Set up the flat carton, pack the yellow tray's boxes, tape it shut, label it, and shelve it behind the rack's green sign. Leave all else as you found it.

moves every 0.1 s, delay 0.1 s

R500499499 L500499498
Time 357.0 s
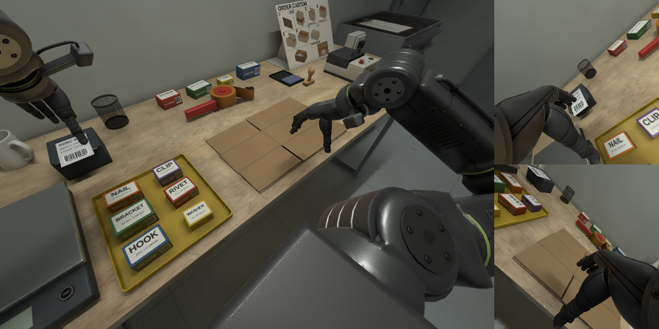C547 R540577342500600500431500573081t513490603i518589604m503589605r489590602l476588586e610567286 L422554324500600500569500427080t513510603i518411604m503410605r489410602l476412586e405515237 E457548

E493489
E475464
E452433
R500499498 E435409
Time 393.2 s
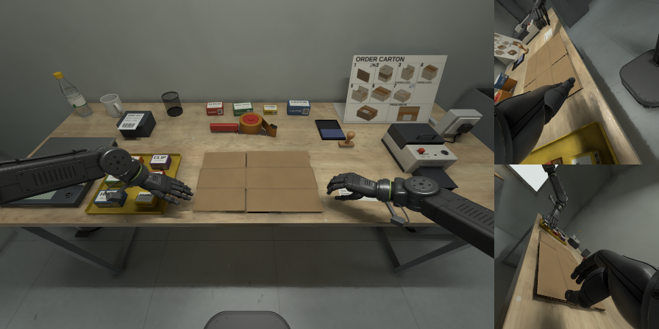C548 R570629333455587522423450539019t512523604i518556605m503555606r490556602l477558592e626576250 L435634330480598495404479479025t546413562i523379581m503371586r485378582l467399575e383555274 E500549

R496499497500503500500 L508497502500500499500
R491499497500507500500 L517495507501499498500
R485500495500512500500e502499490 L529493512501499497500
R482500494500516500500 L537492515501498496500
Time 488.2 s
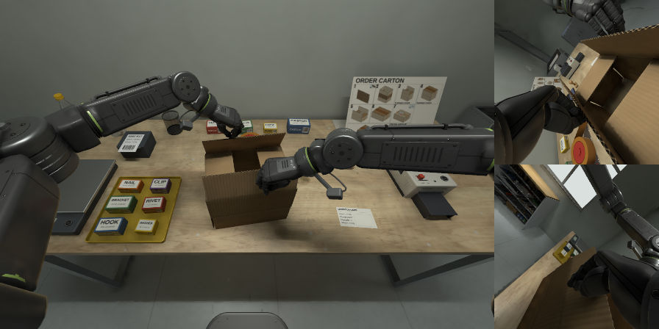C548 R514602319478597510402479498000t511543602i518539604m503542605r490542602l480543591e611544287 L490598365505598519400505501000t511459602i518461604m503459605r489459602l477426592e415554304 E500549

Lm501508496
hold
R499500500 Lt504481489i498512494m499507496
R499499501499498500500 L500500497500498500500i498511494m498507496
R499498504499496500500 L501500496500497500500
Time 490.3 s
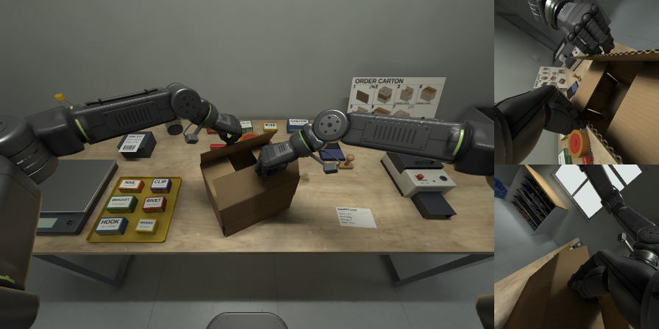C548 R514601330477597507404478483000t511543602i518539604m503542605r492532596l485534586e606550294 L490600360501598521401505485000t510459601i516473599m502459605r489459602l477426592e410552302 E500549

R497509512 L507508491t506481490
Lt506479489m502507496
Lt507477487i501498501
Li501499501m502508496
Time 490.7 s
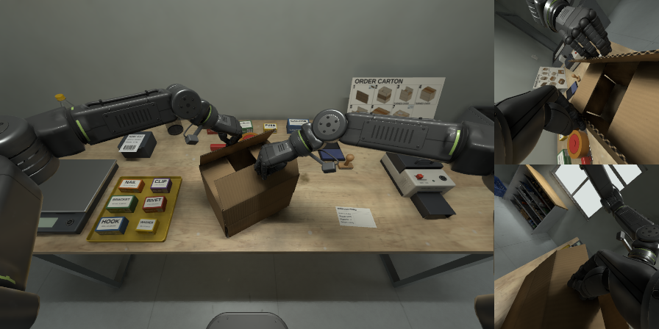C548 R514602332476597509404478483000t511543602i518539604m503542605r491534597l483536588e605551295 L491601359502598519401505485000t510458601i516470600m502459605r489459602l477426592e411553303 E500549

Lt505483491i499503498m502507496
R498501498 Lt505486493i499502499m502506497
Lt504487494l500499500
Lt504487493i499502499
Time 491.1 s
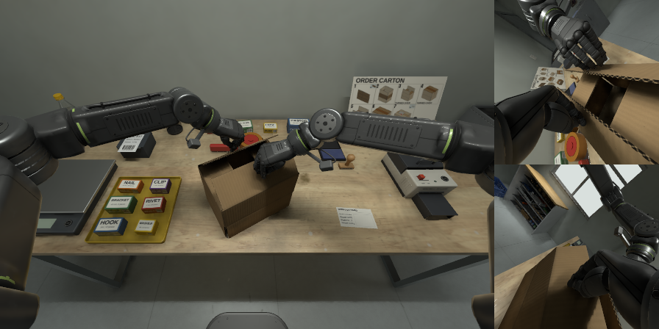C548 R513603333477597506404478483000t511543602i518539604m503542605r490538600l480542591e604551294 L492602357502598520401505485000t512457601i518467602m503458605r489459602l477426592e410552300 E500549

Lt503488494i499501500
Lt503489494m501506497
Lt504488493i499503498
Lt504487493i499504498m501507496
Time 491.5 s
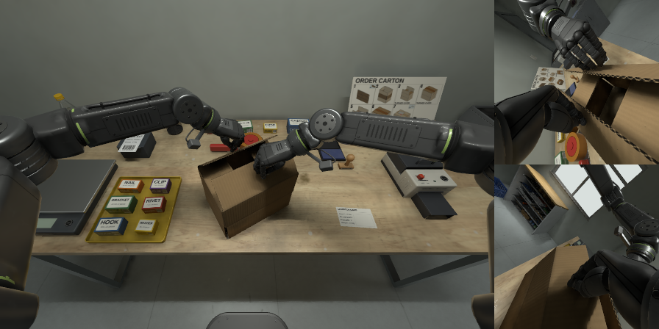C548 R513603333477597506404478483000t511543602i518539604m503542605r490538600l480542591e604551294 L492602357502598520401505485000t511457601i518467602m503458605r489458602l476426592e410552301 E500549

Lt504482490i498506497m501508496l501500500
Lt505480488i498507496m501509495
hold
Lt505481488i499508495
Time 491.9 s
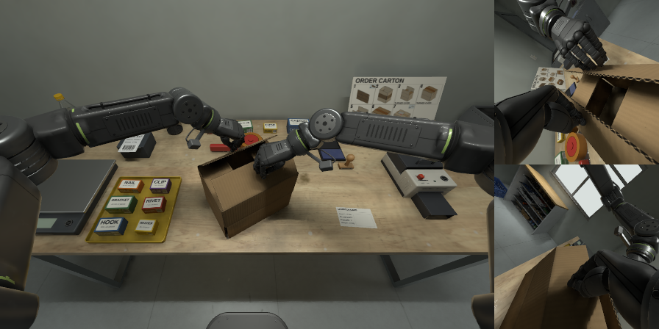C548 R513603333477597506404478482000t511543602i518539604m503542605r490538600l479542591e604551294 L492602357502598520401505485000t512456601i517467602m505457605r489458602l476426592e410552301 E500549

hold
R498501499501499499500 L499501498499498500500
R498502500502497499500 L499501498498496499500t504480488
R497503502503496499500 L499502496497493499500
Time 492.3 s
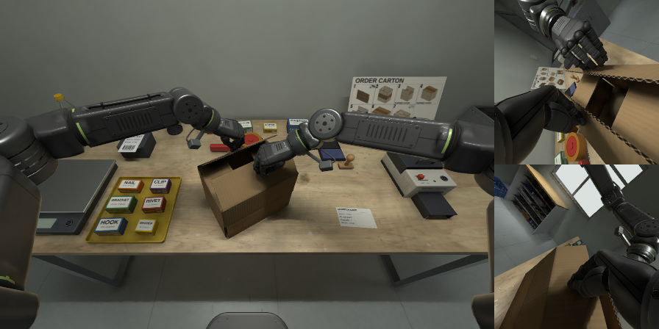C548 R513603333477597507404479481000t511543602i518539604m503542605r490538600l479542591e603551294 L492602357501598519402505483000t512456601i517467601m506458605r489458602l476426592e410552301 E500549

R496503504505494499500 L500503495495491498500
R496504505506493499500 L501505494494489498500
R496504505507493498500 L502506494494488497500
R496506505507493498500 L502507494494488498500
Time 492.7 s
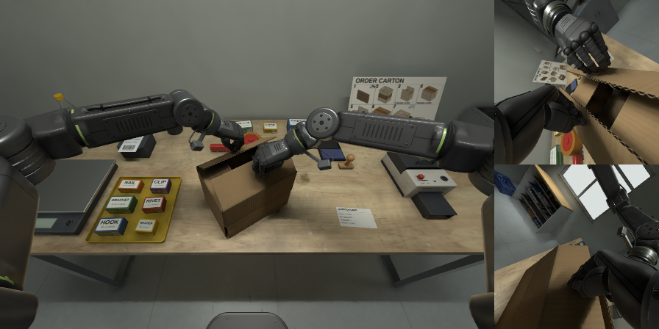C548 R512604334478597511405481474000t511543602i518539604m503542605r490538600l479543591e602552296 L492603355502599514404505472000t512456601i517467601m506458605r489458602l476426592e409552301 E500549

R496507506507493498500 L503508493494488498500e501497501
R496509506506493499500 L503510492494488498500
R495510506506493499500 L503511493494488497500t504480487i499507496
R495511506506493498500 L502513493494488497500
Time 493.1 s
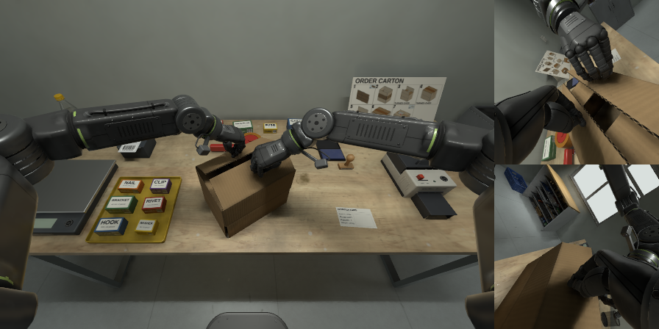C548 R511607337478596517407485465000t511543602i518539604m504542605r491537599l477544592e600553297 L493606353503600507409505459000t512457601i517469601m506456605r489458602l476426592e409551301 E500549

R495512506507493498500 L503515494494489498500
R495513506 L503516495496492498500
R495514505 L503516496498495499500
R496514504 L502514497
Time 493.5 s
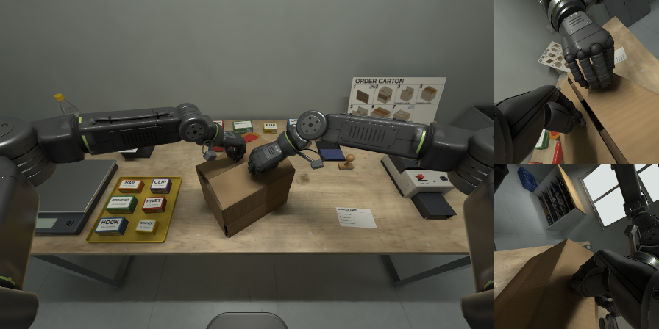C548 R510610339478595521410488459000t511543602i518539604m504541604r490542602l477544592e598555299 L494611352504600503414505450000t512457601i517469601m506457605r489458602l476426592e410553301 E500549

R498512502e494504504 L502512498
R499509501 Le503502502
hold
R500506500
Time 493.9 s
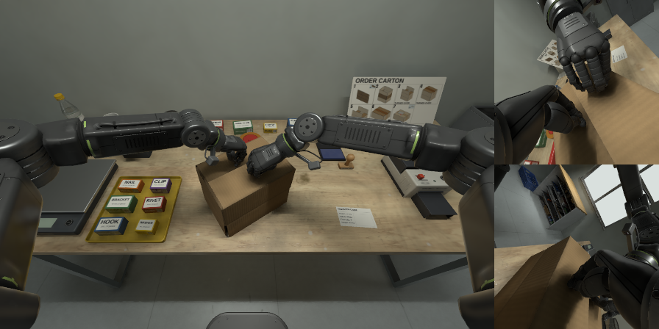C548 R510611339478595522410488459000t511543602i518538604m503542605r490542602l477544592e597555300 L495612352505600503414505449000t512457601i517469601m506457604r489458602l476426592e410552302 E500549

L500502500
hold
hold
hold
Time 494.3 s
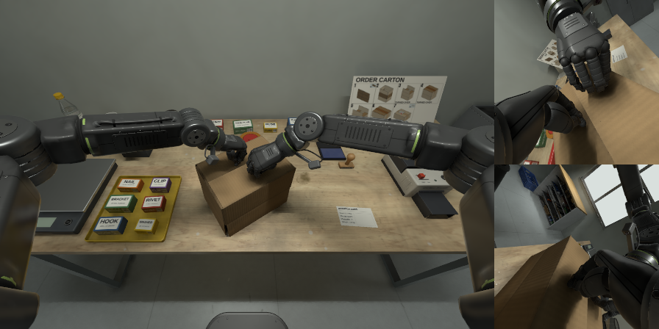C548 R509611339478595521410488459000t511543602i518538604m503542605r490542602l477544592e597555300 L495612352505600503414505449000t512457601i517469601m506457604r489458602l476426592e410552302 E500549

R500502499 L499499500
R501499498 L499495500
R501495496 L498490502
R502492494 L497486503
R503490493 L496485505
